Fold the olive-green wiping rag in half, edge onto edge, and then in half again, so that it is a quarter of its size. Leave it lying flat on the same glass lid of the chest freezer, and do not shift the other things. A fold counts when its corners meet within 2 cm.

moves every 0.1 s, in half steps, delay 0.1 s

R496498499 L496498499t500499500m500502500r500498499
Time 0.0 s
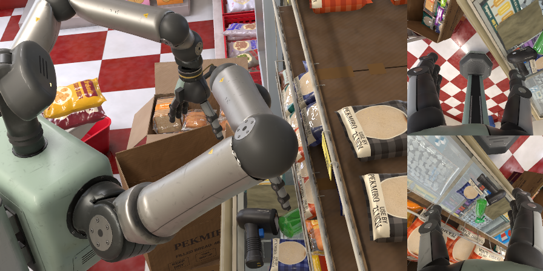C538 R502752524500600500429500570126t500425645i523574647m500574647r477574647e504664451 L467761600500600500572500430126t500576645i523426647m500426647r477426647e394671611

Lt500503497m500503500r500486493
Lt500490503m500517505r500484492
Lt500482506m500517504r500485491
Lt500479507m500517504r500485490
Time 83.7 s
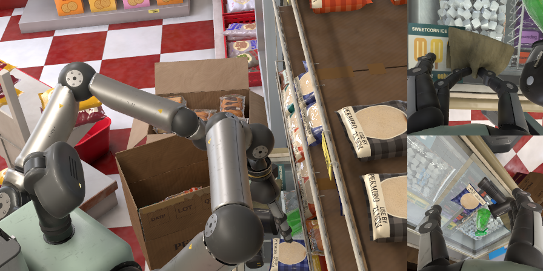C538 R502777524500600500429500570126t500425645i523574647m500574647r477574647e489710450 L498816589546589499495501400010t500514644i523422645m500486645r477396628e395724604

Lt500508500i500493496m500494501
Lt500508501i500494497m500494501
Lt500509501i500496498m500494501
Lt500509501i500497499m500494501
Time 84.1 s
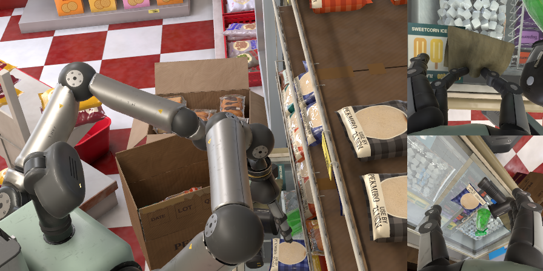C538 R502777524500600500429500570126t500425645i523574647m500574647r477574647e489710450 L498816589546589499495501400020t500519644i523414641m500481645r477396628e395724604

Li500498499m500494501
hold
hold
hold
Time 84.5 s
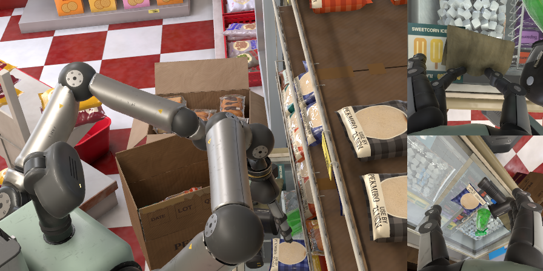C538 R502777524500600500429500570126t500425645i523574647m500574647r477574647e489710450 L498816589546589499495501400034t500527645i523410639m500476646r477396628e395724604

L500488502499500504500
L502478500500502508500
L509472498501506513500
L513472497502510519500
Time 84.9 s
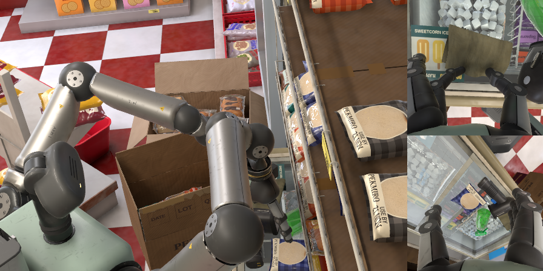C538 R502777524500600500429500570126t500425645i523574647m500574647r477574647e489710450 L499813589543590499495501400037t500529645i523410639m500474647r477396628e396723602

L517476496503512523500
L522480495505512526500
L521482496505512526500
L519484496505512524500
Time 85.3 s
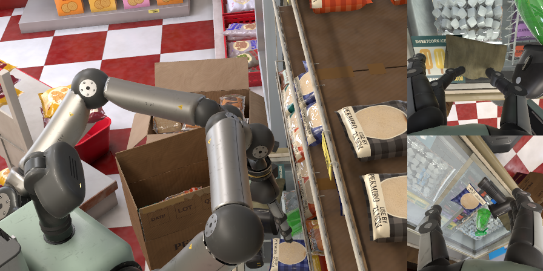C538 R502777524500600500429500570126t500425645i523574647m500574647r477574647e489709450 L503808588525597498485501401037t500529645i523410639m500474647r477396628e406722592

L511488496503508515500
hold
hold
hold
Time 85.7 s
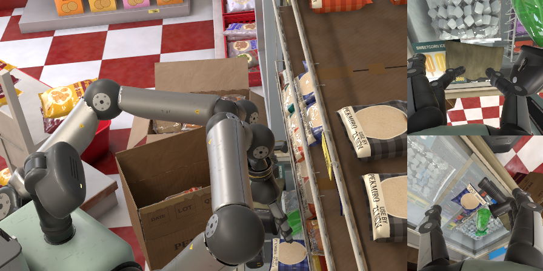C538 R502777524500600500429500570126t500425645i523574647m500574647r477574647e489709450 L505807587516599498480501402037t500529645i523410639m500474647r477396628e414724581

L489506504497500485500
L480512506494500470500
L474512509492500463500
L474510507492502463500
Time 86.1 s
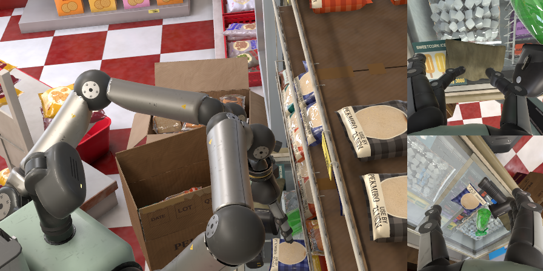C538 R502777524500600500429500570126t500425645i523574647m500574647r477574647e489709450 L503809588529596496480502402037t500529645i523410639m500474647r477396628e407723591

L477510503492502463500
L479512504491500465500
L481518502492500472500
L485524503494500480500
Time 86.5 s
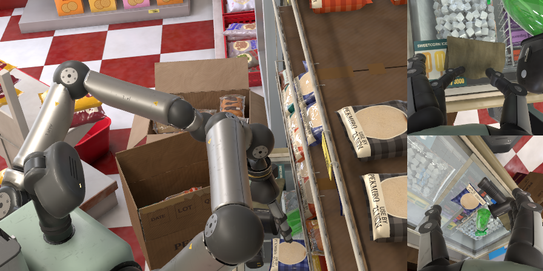C538 R502777524500600500429500570126t500425645i523574647m500574647r477574647e489710450 L499811590553584490480501402037t500529645i523410639m500474647r477396628e391725608

L491524502
L496520501
L498512500
hold
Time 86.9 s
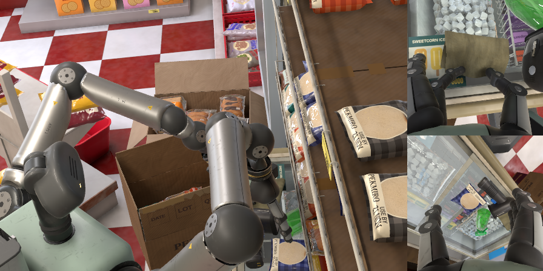C538 R502777524500600500429500570126t500425645i523574647m500574647r477574647e489710450 L498815590558581489480501402037t500529645i523410639m500474646r477396628e387729613

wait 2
Lt500496502m500503501
Lm500507499
Lt500495501
Lt500493500m500508498
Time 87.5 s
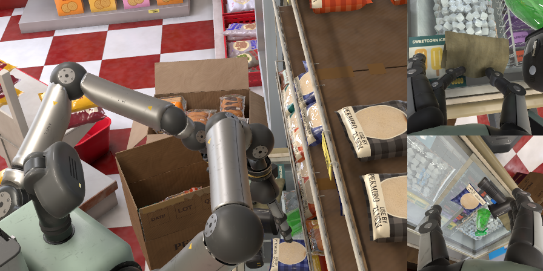C538 R502777524500600500429500570126t500425645i523574647m500574647r477574647e489710450 L498815590558581489480501402034t500527646i523410639m500476647r477396628e387729613

Lt500492500m500507499
Lt500492500m500506499
Lt500492499m500506499
Lt500491499m500506499
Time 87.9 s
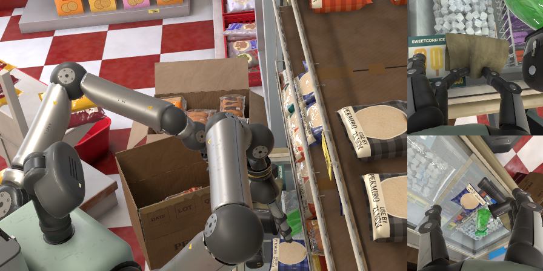C538 R502777524500600500429500570126t500425645i523574647m500574647r477574647e489710450 L498816590558581489480501402019t500521646i523410639m500484645r477396628e387730614

Lt500491499m500506499
Lt500493499m500506499
Lm500506498
Lm500506498
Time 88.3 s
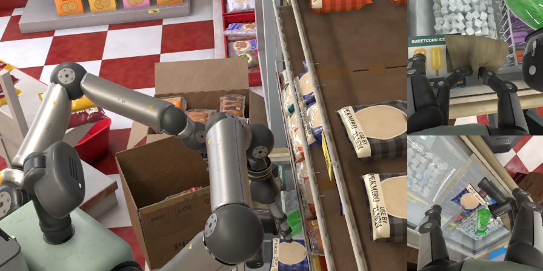C538 R502777524500600500429500570126t500425645i523574647m500574647r477574647e489710450 L498816590558581489480501402008t500514646i523410639m500488644r477396628e387730614

L498502500502500502500m500506498
L500496500503500513500
L504488499507500524500m500506498
L507482497508500530500m500506498
L507476497507500532500
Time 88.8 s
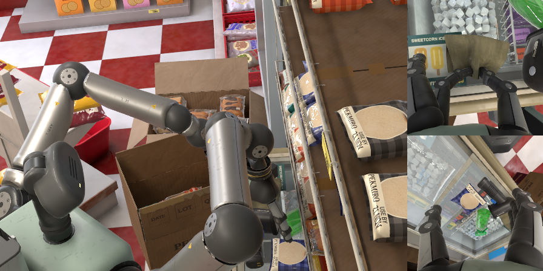C538 R502777524500600500429500570126t500425645i523574647m500574647r477574647e489710450 L499815590551586491480501402006t500513646i523410639m500490644r477396628e391727609

L504476499507500532500m500506498
L506478499507500532500
L509480498508500530500
L509480496508500530500m500507498
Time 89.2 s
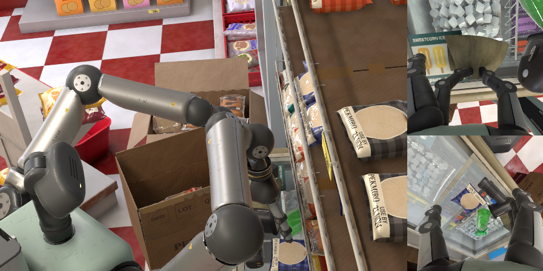C538 R502777524500600500429500570126t500425645i523574647m500574647r477574647e489709450 L500811590531595494480501402006t500513646i523410639m500490644r477396628e403723596

L509482498508498530500
L509484498506498528500
L505488497504500517500m500507497
hold
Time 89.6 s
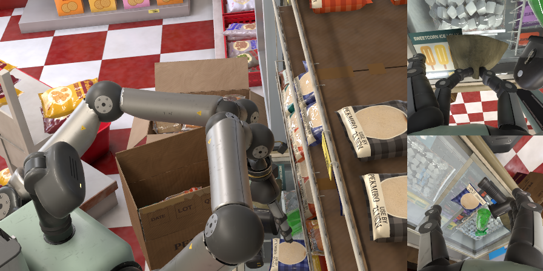C538 R502777524500600500429500570126t500425645i523574647m500574647r477574647e489709450 L502807589506600500480501402005t500514646i523410639m500491644r477396628e417726578

Lm500507497
hold
hold
hold
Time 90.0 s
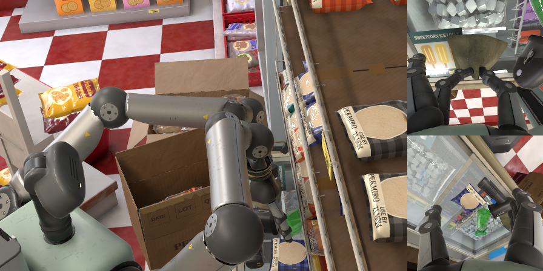C538 R502777524500600500429500570126t500425645i523574647m500574647r477574647e489709450 L502807589504600500480501402005t500514646i523410639m500491644r477396628e419726575

L494492501497500487500
L489484502494500472500
L487476503493500466500
L487476501493502466500
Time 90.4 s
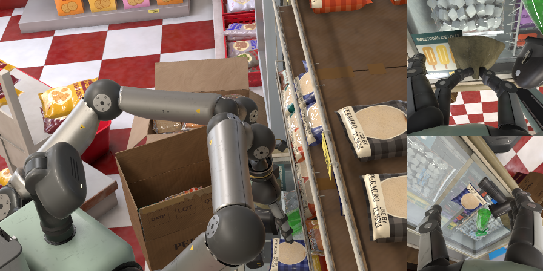C538 R502778524500600500429500570126t500425645i523574647m500574647r477574647e489709450 L502805589513599499480501402005t500514646i523410639m500491644r477396628e412723583

L490478500493502466500
L492480500493500468500
L494486501494500480500
hold
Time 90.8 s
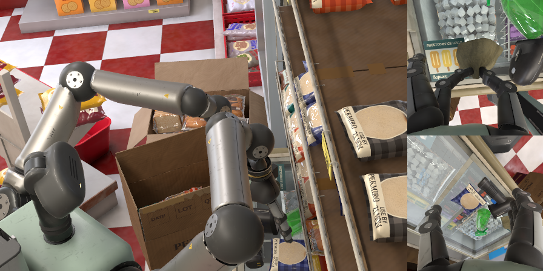C538 R502777524500600500429500570126t500425645i523574647m500574647r477574647e489710450 L500801589535593495480502402005t500514646i523410639m500491644r477396628e396720599

hold
hold
hold
hold
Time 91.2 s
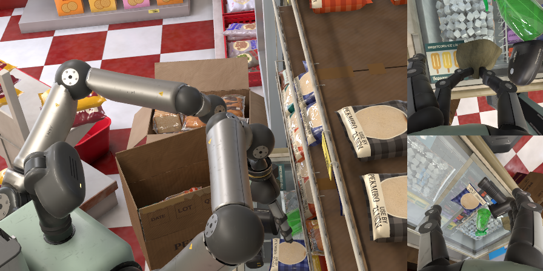C538 R502777524500600500429500570126t500425645i523574647m500574647r477574647e489710450 L500800589540591493480501402005t500514646i523410639m500491644r477396628e394721600

hold
hold
hold
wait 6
L494496501500484502500
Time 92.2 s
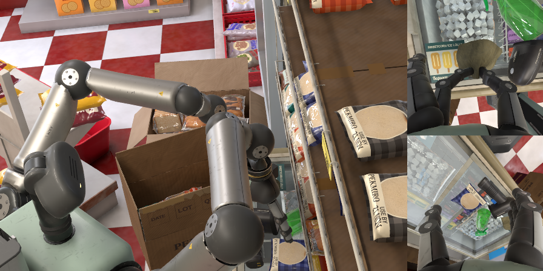C538 R502777524500600500429500570126t500425645i523574647m500574647r477574647e489710450 L500800589540591493480501402005t500514646i523410639m500491644r477396628e394721600

L491492502499470506500
L491490502498466508500
L493490505498464508500
L493492505498464508500
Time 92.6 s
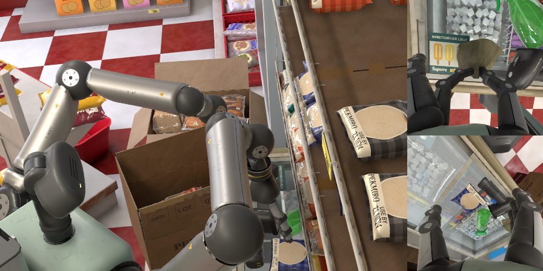C538 R502777524500600500429500570126t500425645i523574647m500574647r477574647e489710450 L499799590537593500500499400005t500514646i523410639m500491644r477396628e396720598

L491492504498464508500
L491492502499466506500m500507497
L493490503499466506500
L493490505498464508500
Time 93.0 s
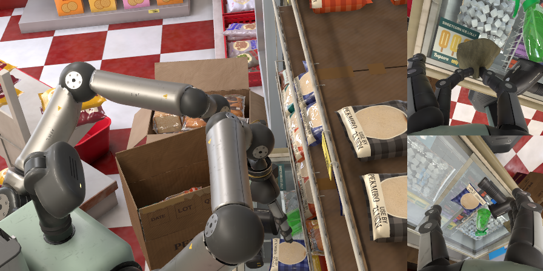C538 R502777524500600500429500570126t500425645i523574647m500574647r477574647e489709450 L498797591531595507527498404005t500514646i523410639m500491644r477396628e399719594

L493492505498464508500
L493492503498466508500
L495490503498466508500
L495490505494466507500
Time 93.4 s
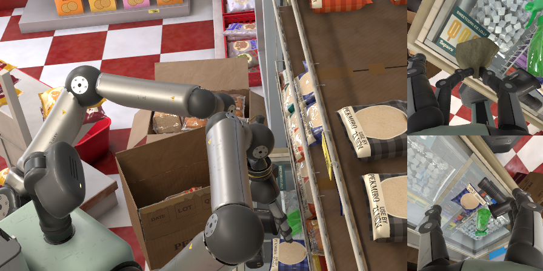C538 R502777524500600500429500570126t500425645i523574647m500574647r477574647e489709450 L497796592524596512549499413005t500514646i523410639m500491644r477396628e403719589

L495492505490466506500
L497492505488468508500m500507497
L497492503486470507500
L497492503485468505500
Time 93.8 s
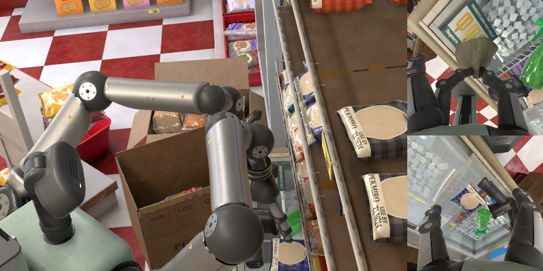C538 R502777524500600500429500570126t500425645i523574647m500574647r477574647e489709450 L496794593515598510571496430005t500514646i523410639m500492644r477396628e408720585

L497490505485468505500
L497490505484468507500
L499492504484468507500e521512480
L499492504487468505500e516508481
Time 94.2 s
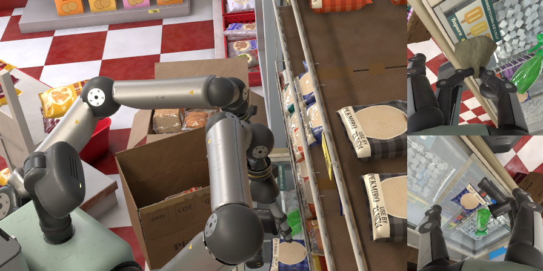C538 R502777524500600500429500570126t500425645i523574647m500574647r477574647e489709450 L496793594509600500586492450004t500514646i523410639m500492644r477396628e412724583

L497490505487470505500e518512485
L497492505485468505500e519516490
L499494506485468505500e516514491
L499492506482474506500
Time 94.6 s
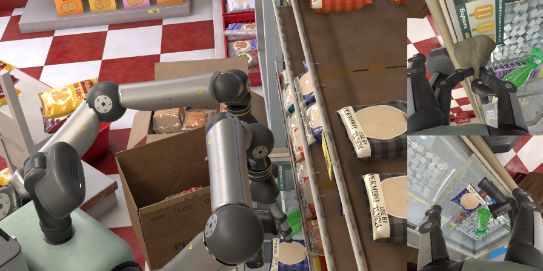C538 R502777524500600500429500570126t500425645i523574647m500574647r477574647e489710450 L496791595506599491596492473004t500514646i523410639m500492644r477396628e415725580

L497490505478480505500e512514503
L499492506472488504500e509520514
L498492510467496503500e509528524
L498494510463500502500e507534532
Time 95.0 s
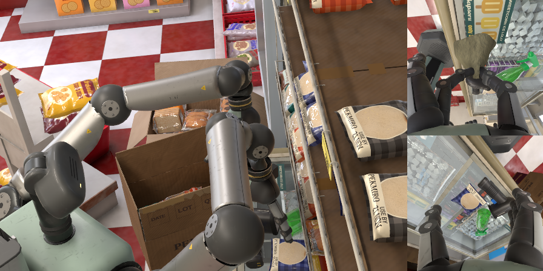C538 R502777524500600500429500570126t500425645i523574647m500574647r477574647e489709450 L497790596504596473599492487004t500514646i523410639m500492644r477396628e418728581

L498492510463502502500e506536538
L498492508463502502500e507542541
L498492508463500500500e507548541
L501494506465500501500e508554539
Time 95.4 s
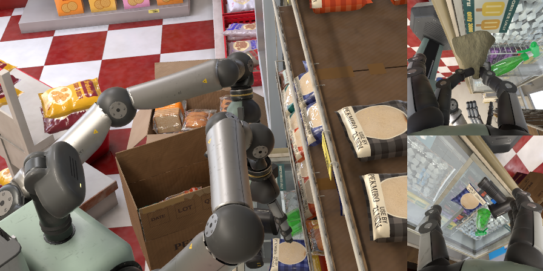C538 R502777524500600500429500570126t500425645i523574647m500574647r477574647e489709450 L497788597502586448599491489004t500514646i523410639m500492644r477396628e419735588

L500494508467502501500
L497496505479500502500
L496498501492500500500
hold
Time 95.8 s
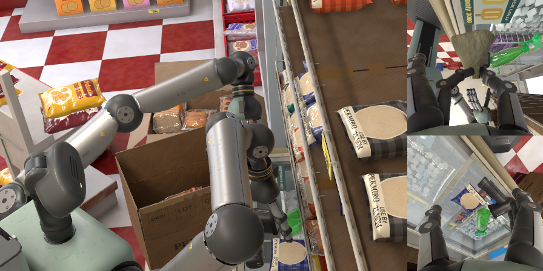C538 R502778524500600500429500570126t500425645i523574647m500574647r477574647e489710450 L498787598501574433599490490004t500514646i523410639m500492644r477396628e420745594

hold
hold
hold
hold
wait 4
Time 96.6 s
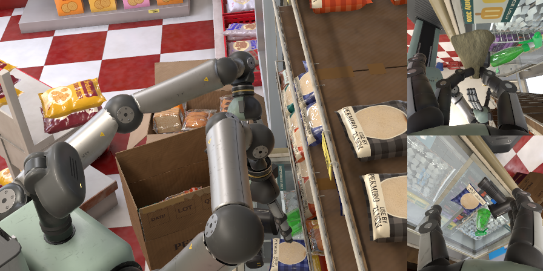C538 R502777524500600500429500570126t500425645i523574647m500574647r477574647e489710450 L498787598501574433599490490004t500514646i523410639m500492644r477396628e421745594

R492498508510492492500t500502500i500498500m500498500r500498500e496502481 L496496499e496500507
R486498519522486484500t500506500i500494500m500494500r500494500e493508457 L496492499
R481494522527484481500t500509500i500491500m500491500r500491500e499516451 L494490499
R483494523529482482500t500511500i500489500m500489500r500489500 L495492497e497500505
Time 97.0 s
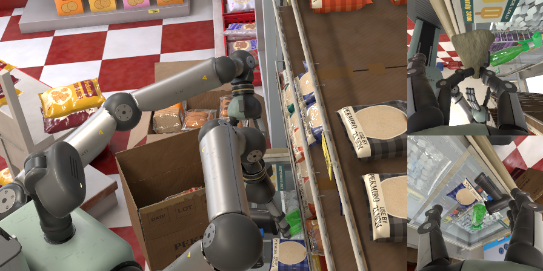C538 R501777527507599510424499565123t500428645i523570647m500570647r477570647e488710445 L497786598501574433599490490004t500514646i523410639m500492644r477396628e420744595

R485496523529482482500t500510500i500489500m500489500r500489500 L496492499e494500507
R485498523529482482500t500508500i500489500m500489500r500489500 L498490502e497502505
R482498525527482481500t500506499i500489499m500489499r500489499 L496488501
R481498529526484483500t500506499i500489499m500489499r500489499 L496486499
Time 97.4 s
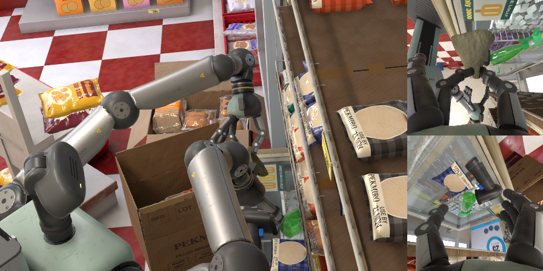C538 R498777533517593532416497554099t500439646i523556647m500556647r477556647e490716435 L498784598501574433599490490004t500514646i523410639m500492644r477396628e418743596

R481498531528482484500t500506500i500489500m500489500r500489500 L496486499
R483498533528482484500t500508499i500489500m500489500r500489500 L496488499e497504503
R484500537528484484500t500509499i500489500m500489500r500489500 L496488499e496502507
R481500547526488483500t500510500i500488500m500488500r500488500 L496486501e499502504
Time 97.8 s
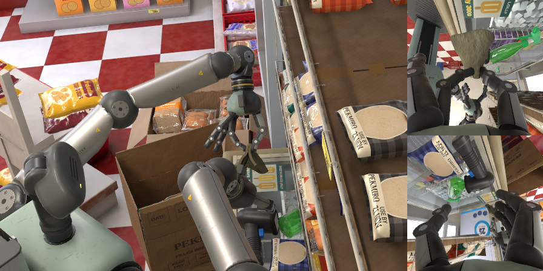C538 R495777540523582553409499542080t500446645i523544647m500544647r477544647e493722429 L497782598501574433599490490004t500514646i523410639m500492644r477396628e418743596

R478504563523492487500t500510500i500488500m500488500r500488500 L496486499e502504502
R477508577521498490500t500510500i500488500m500488500r500488500e514478558 L496488499e502506502
R479508586520500492500t500510500i500488500m500488500r500488500e514470577 L496488501
R479508587518500494500t500510500i500488500m500488500r500488500e508466584 L496490501
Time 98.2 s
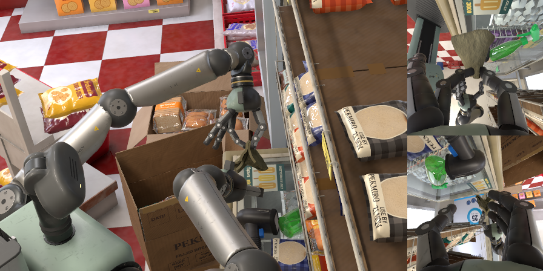C538 R492778553527571565407501538059t500455645i523532647m500532647r477532647e495721435 L497779598501574433599490490004t500514646i523410639m500492644r477396628e417742597

R480508580516500493500t500511500i500495500m500495500r500495500 L496492499
R482508572515500495500t500512500i500495500m500495500r500495500 L497490497
R486504556513500497500t500512500e510494566 L497490497e496504507
R489502541509500496500t500512500e521508554 L497492497e496504509
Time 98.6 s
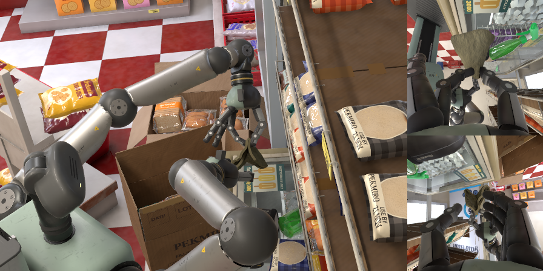C538 R488780572531560574408500538036t500468645i523522647m500522647r477522647e495714452 L498777598501574433599490490004t500514646i523410639m500492644r477396628e417742597

R493502521t500503499i500497499m500497499r500497499e516510530 Le501506504
Rt500511496i500493498m500493498r500493498
Rt500502500i500499500m500499500r500499500
Rt500501500 L494498499
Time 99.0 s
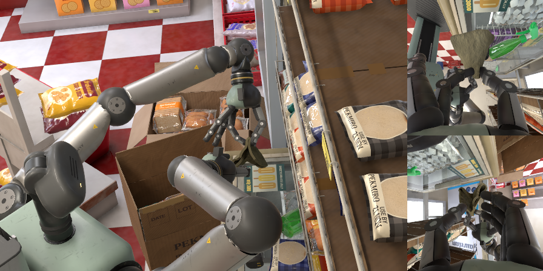C538 R487780576531558575408500538022t500477643i523517645m500517645r477517645e497715459 L498777598501574433599490490004t500514646i523410639m500492644r477396628e416742598

Rt500508499i500497500m500497500r500497500
Rt500499501i500502501m500502501r500502501
Rt500500501i500501500m500501500r500501500
R496496499i500503501m500503501r500503501
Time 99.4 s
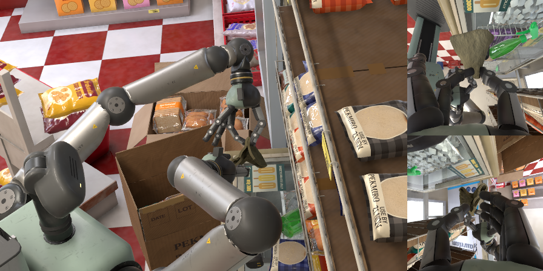C538 R487780576531558575408500538018t500481644i523517646m500517646r477517646e497715459 L497777598501574433599489490004t500514646i523410639m500492644r477396628e416742598

Rt500499501
hold
Ri500501500m500501500r500501500
L497500497
hold
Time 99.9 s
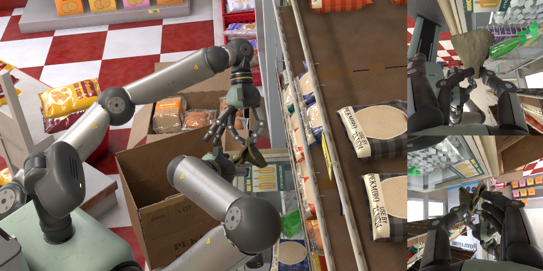C538 R487780576531558575408500538023t500478645i523520647m500520647r477520647e497714459 L497777598501574433599490490004t500514646i523410639m500492644r477396628e416742598

hold
hold
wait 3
R500506508
R504512517e521516527
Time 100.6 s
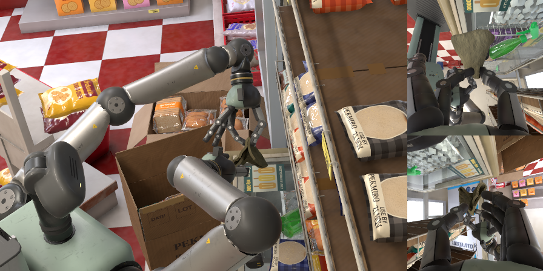C538 R487780576531558575408500538024t500478645i523520647m500520647r477520647e497714459 L497777598501574433599490490004t500514646i523410639m500492644r477396628e416742598

R505518524e529526535
R507520526e525524536
R506520528e523524536
R505518524e525528534
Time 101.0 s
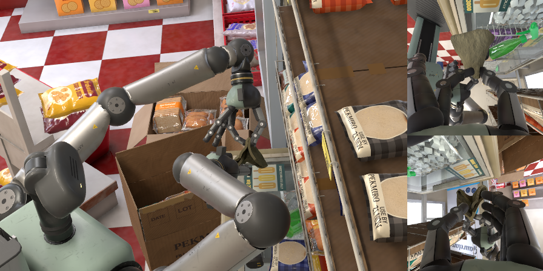C538 R489784582531558575408500538024t500478645i523520647m500520647r477520647e501718466 L498777598501574433599490490004t500514646i523410639m500492644r477396628e416742598

R504514519e521522527
R501510513
R499504506
hold
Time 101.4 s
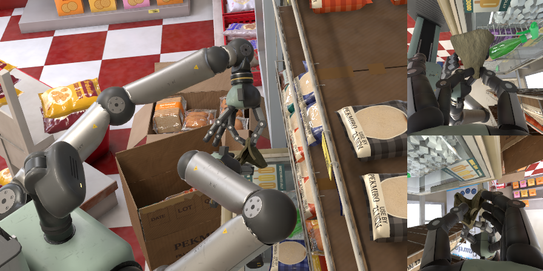C538 R490788586531558575407501538024t500478645i523520647m500520647r477520647e504722471 L497777598501574433599490490004t500514646i523410639m500492644r477396628e416742598

hold
Rt500502500i500498500m500498500r500498500
Rt500505500i500495500m500495500r500495500
Rt500505500
Rt500505500i500495500m500495500r500495500
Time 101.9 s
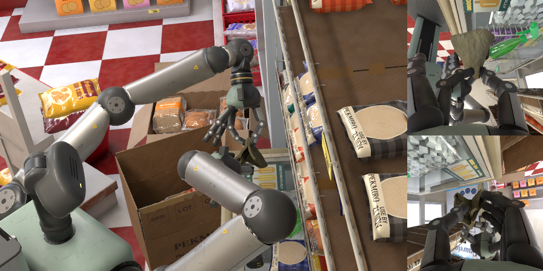C538 R490788586531558575407501538021t500480645i523519647m500519647r477519647e504722471 L497777598501574433599489490004t500514646i523410639m500492644r477396628e416742598

Rt500505500i500495500m500495500r500495500
Rt500505500i500495500m500495500r500495500
Rt500505500i500495500m500495500r500495500
Rt500505500i500494500m500494500r500494500
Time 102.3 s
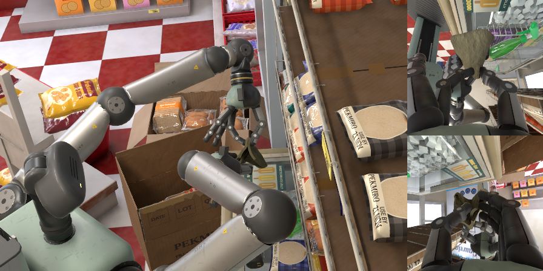C538 R490788586531558575407500538010t500485645i523513647m500513647r477513647e504722471 L497777598501574433599490490004t500514646i523410639m500492644r477396628e416742598

Rt500505500i500494500m500494500r500494500
Rt500505500i500494500m500494500r500494500
Rt500506500i500494500m500494500r500494500
Rt500507499i500494500m500493499r500494500
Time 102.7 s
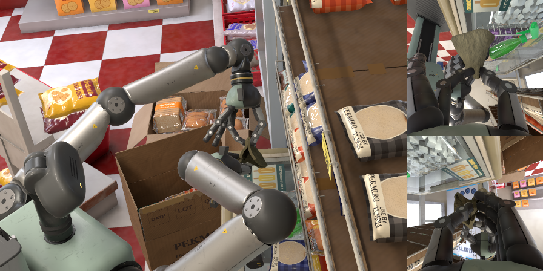C538 R490788586531558575407500538002t500489646i523507647m500508648r477507647e504722471 L497777598501574433599490490004t500514646i523410639m500492644r477396628e416742598

Rt500503498i500499499m500496498r500499499
Rt500509496i500497498m500492497r500497498
Rt500513495i500495498m500490496r500495498
Rt500515494i500494498m500488496r500494498
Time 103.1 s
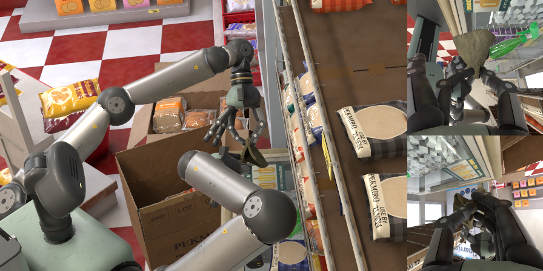C538 R490788586531558575407500538001t500489646i523502646m500508648r477503646e504722471 L497777598501574433599490490004t500514646i523410639m500492644r477396628e416742598

hold
Rt500514493
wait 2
R493502492 L496494501
R489508483 L495492503
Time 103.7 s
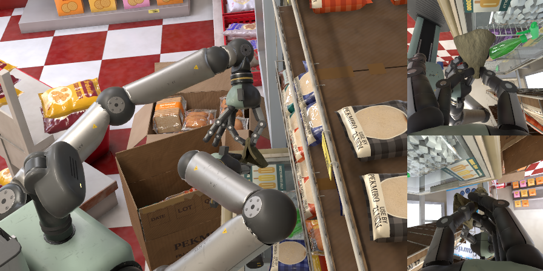C538 R490788586531558575407500538000t500492646i523497644m500509649r477499645e504722471 L497777598501574433599490490004t500514646i523410639m500492644r477396628e416742598

R487512477 L495492503
R485514474 L497492503m500507497
R486520479 L497492503
R487526483 L495492503
